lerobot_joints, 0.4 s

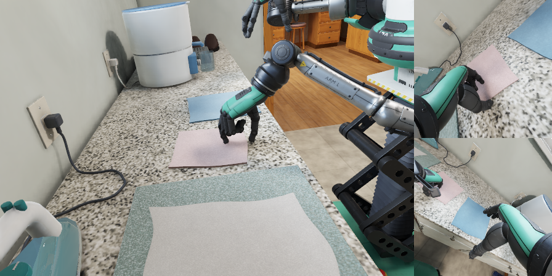R joints 90 34 -53 124 63 -115 72, 426 -70 224, 0 0 -100, 100 0 0, 96, tips 15 -12 123, 21 106 124, 4 106 125, -13 107 122, -28 104 102. L joints 46 36 -35 108 32 -84 34, 562 164 19, 3 0 -100, -99 10 -3, 30, tips 15 -16 125, 15 -78 126, 6 -44 75, -10 -40 66, -21 -39 59. Torso joints 242. Camera 640 760 350, 0 -88 -47, -99 6 -12
{"right_j1.pos": 90.0, "right_j2.pos": 33.9, "right_j3.pos": -52.9, "right_j4.pos": 124.0, "right_j5.pos": 62.9, "right_j6.pos": -115.1, "right_j7.pos": 71.9, "right_grip.pos": 100, "right_thumb_x.pos": 14.9, "right_thumb_y.pos": -12.0, "right_thumb_z.pos": 123.1, "right_index_x.pos": 21.1, "right_index_y.pos": 105.6, "right_index_z.pos": 124.2, "right_middle_x.pos": 3.9, "right_middle_y.pos": 106.3, "right_middle_z.pos": 125.3, "right_ring_x.pos": -12.6, "right_ring_y.pos": 106.7, "right_ring_z.pos": 121.6, "right_little_x.pos": -28.2, "right_little_y.pos": 104.3, "right_little_z.pos": 102.2, "left_j1.pos": 46.0, "left_j2.pos": 36.3, "left_j3.pos": -34.9, "left_j4.pos": 108.4, "left_j5.pos": 31.7, "left_j6.pos": -84.3, "left_j7.pos": 34.0, "left_grip.pos": 32, "left_thumb_x.pos": 15.1, "left_thumb_y.pos": -15.6, "left_thumb_z.pos": 124.9, "left_index_x.pos": 15.4, "left_index_y.pos": -78.4, "left_index_z.pos": 125.7, "left_middle_x.pos": 5.9, "left_middle_y.pos": -43.8, "left_middle_z.pos": 74.6, "left_ring_x.pos": -9.7, "left_ring_y.pos": -39.9, "left_ring_z.pos": 66.3, "left_little_x.pos": -20.9, "left_little_y.pos": -38.7, "left_little_z.pos": 59.3, "t1.pos": 242.4}

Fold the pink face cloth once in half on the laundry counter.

{"right_j1.pos": 90.0, "right_j2.pos": 33.9, "right_j3.pos": -52.9, "right_j4.pos": 123.9, "right_j5.pos": 62.9, "right_j6.pos": -115.1, "right_j7.pos": 71.9, "right_grip.pos": 100, "right_thumb_x.pos": 14.9, "right_thumb_y.pos": -12.0, "right_thumb_z.pos": 123.1, "right_index_x.pos": 21.1, "right_index_y.pos": 105.6, "right_index_z.pos": 124.3, "right_middle_x.pos": 3.9, "right_middle_y.pos": 106.3, "right_middle_z.pos": 125.3, "right_ring_x.pos": -12.6, "right_ring_y.pos": 106.7, "right_ring_z.pos": 121.6, "right_little_x.pos": -28.2, "right_little_y.pos": 104.3, "right_little_z.pos": 102.2, "left_j1.pos": 45.3, "left_j2.pos": 36.4, "left_j3.pos": -35.1, "left_j4.pos": 108.2, "left_j5.pos": 31.2, "left_j6.pos": -83.3, "left_j7.pos": 34.0, "left_grip.pos": 32, "left_thumb_x.pos": 15.3, "left_thumb_y.pos": -15.6, "left_thumb_z.pos": 124.9, "left_index_x.pos": 15.4, "left_index_y.pos": -78.5, "left_index_z.pos": 125.7, "left_middle_x.pos": 5.9, "left_middle_y.pos": -43.8, "left_middle_z.pos": 74.7, "left_ring_x.pos": -9.7, "left_ring_y.pos": -39.9, "left_ring_z.pos": 66.5, "left_little_x.pos": -21.6, "left_little_y.pos": -38.4, "left_little_z.pos": 59.8, "t1.pos": 242.4}
